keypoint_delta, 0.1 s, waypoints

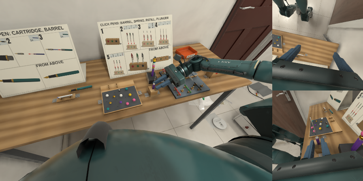R 103 409 372, -87 42 -27, -30 0 95, 22. L -428 191 93, 0 100 0, -96 0 -28, 110. Base. Head -16 51. Camera 478, 0 77 63, 100 0 0

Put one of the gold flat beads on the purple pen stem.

R493449511528528482518527478 L500500500 B500500500 E504499
